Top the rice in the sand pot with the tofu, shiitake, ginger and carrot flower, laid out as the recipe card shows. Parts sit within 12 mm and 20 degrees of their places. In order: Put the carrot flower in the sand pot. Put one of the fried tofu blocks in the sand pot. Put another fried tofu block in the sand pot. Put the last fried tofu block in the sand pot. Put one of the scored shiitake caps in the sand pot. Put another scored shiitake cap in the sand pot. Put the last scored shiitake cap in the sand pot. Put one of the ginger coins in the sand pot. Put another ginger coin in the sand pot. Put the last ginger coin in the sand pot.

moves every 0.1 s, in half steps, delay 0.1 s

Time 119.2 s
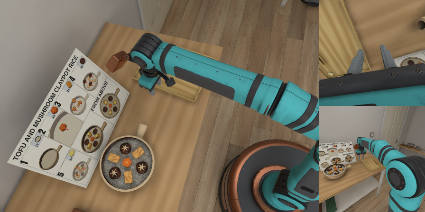C566 R481699357499600499452499413039

R500506635
R498504635
R500502635
R500504635
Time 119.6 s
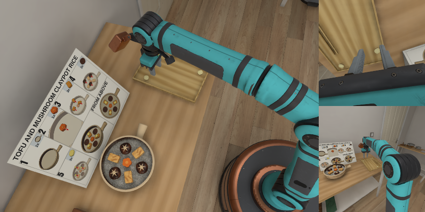C566 R481701380499600499451499413037

R498506635
R498510635500500500503
R496512634
R497516630500500500497
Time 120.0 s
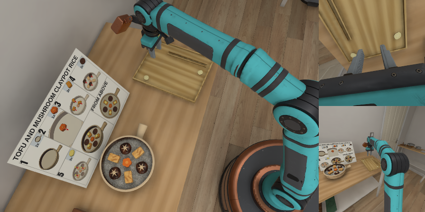C566 R481702402499600499451499413040

R499526615
R503540599
R502554568
R501562541
